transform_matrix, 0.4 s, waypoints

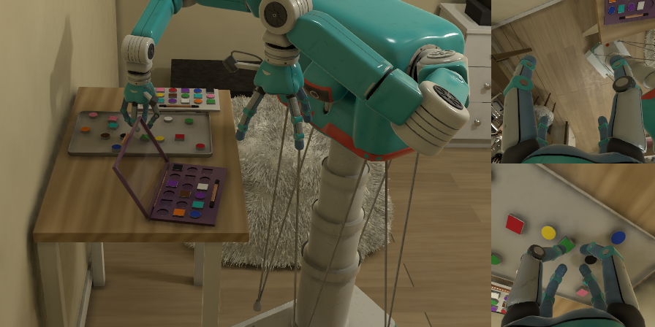R 406 -388 55, -1 0 -100, 70 -71 0, 33, tips 0 -23 123, 23 0 123, 0 23 123, -23 0 123. L 431 242 359, 0 0 -100, 0 -100 0, 126, tips 0 73 123, 73 0 123, 0 -73 123, -73 0 123. Base. Camera 1069 1075 911, -49 -70 -52, -84 54 6
right matrix: 0.711 0.703 -0.005 0.406 0.703 -0.711 0.002 -0.388 -0.003 -0.005 -1.000 0.055; gripper: 0.033; thumb: 0.000 -0.023 0.123; index: 0.023 0.000 0.123; middle: 0.000 0.023 0.123; ring: -0.023 0.000 0.123
left matrix: 1.000 0.000 -0.002 0.431 0.000 -1.000 0.000 0.242 -0.002 0.000 -1.000 0.359; gripper: 0.126; thumb: 0.000 0.073 0.123; index: 0.073 0.000 0.123; middle: 0.000 -0.073 0.123; ring: -0.073 0.000 0.123
base: 0.000 0.000 0.000

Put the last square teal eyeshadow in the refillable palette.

right matrix: 0.735 0.678 -0.002 0.446 0.678 -0.735 -0.002 -0.475 -0.003 0.000 -1.000 0.048
left matrix: 1.000 0.000 -0.001 0.432 0.000 -1.000 0.000 0.243 -0.001 0.000 -1.000 0.359
